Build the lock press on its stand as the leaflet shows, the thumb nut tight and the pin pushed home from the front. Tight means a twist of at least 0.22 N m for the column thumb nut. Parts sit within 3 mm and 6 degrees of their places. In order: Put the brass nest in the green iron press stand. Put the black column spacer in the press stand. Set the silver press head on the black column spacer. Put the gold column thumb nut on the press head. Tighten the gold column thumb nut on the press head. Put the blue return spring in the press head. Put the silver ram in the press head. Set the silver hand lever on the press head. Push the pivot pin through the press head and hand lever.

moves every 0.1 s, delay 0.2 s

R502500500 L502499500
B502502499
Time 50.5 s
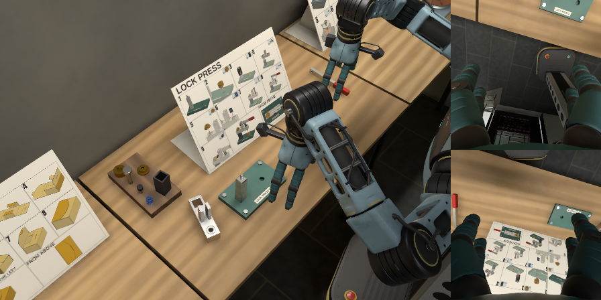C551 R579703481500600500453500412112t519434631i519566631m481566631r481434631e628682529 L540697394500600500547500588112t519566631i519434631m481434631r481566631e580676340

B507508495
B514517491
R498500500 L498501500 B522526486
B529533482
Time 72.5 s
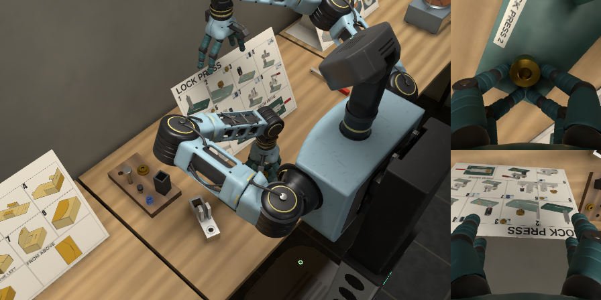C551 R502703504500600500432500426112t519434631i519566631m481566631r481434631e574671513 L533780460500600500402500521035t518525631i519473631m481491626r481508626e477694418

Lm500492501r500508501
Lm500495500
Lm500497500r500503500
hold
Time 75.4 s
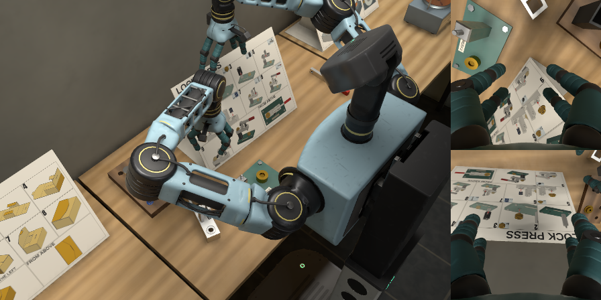C551 R504704500500600499432500427112t519434631i519566631m481566631r481434631e576671509 L495744455500600499402500522051t518534631i519467631m481467631r481533631e468680384

B485507499
hold
hold
hold
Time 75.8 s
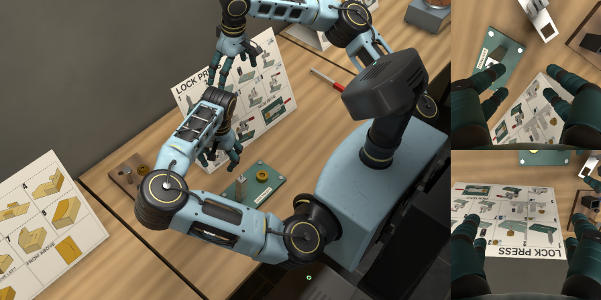C551 R509702486500600501432501427112t519434631i519566631m481566631r481434631e580672497 L500742442499600501402499522051t518534631i519467631m481467631r481533631e473681372

hold
hold
hold
hold
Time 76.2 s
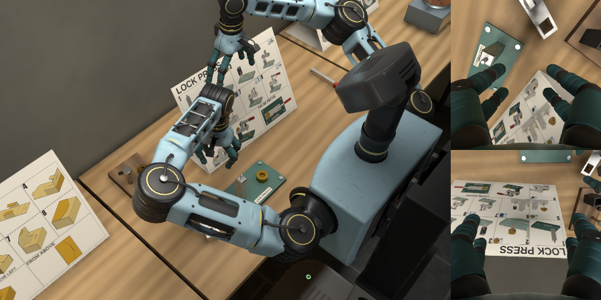C551 R508703489500600500432500427112t519434631i519566631m481566631r481434631e581672497 L499743444500600500402500522051t518534631i519467631m481467631r481533631e473680373

hold
R501500510 L493502501500501500500
R502499520 L485504500500502500500
R501498539 L469509502500506500500
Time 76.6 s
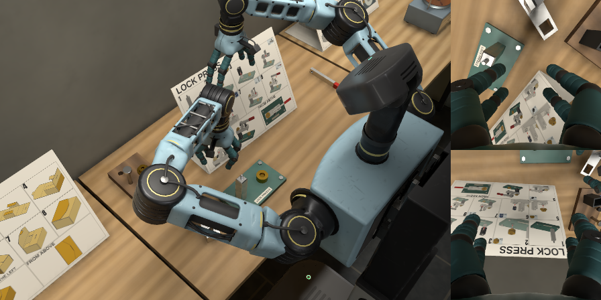C551 R508703489500600500432500427112t519434631i519566631m481566631r481434631e580672497 L499743444500600500402500522051t518534631i519467631m481467631r481533631e473680373

R500499552 L456514504500511500500
R500500551 L443518506500516501500
R501500540 L438520506500518501500e496514499
R502500523 L438520506500518501500e498513503
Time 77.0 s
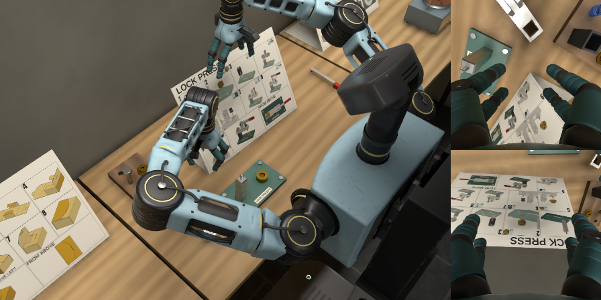C551 R508703500500600500432500427112t519434631i519566631m481566631r481434631e580673498 L490746445500600500404500528051t518534631i519467631m481467631r481533631e472683371

L443518505501517501500e499512506
L455514504501512501500
L468509503501507502500
R501499499 L482505502
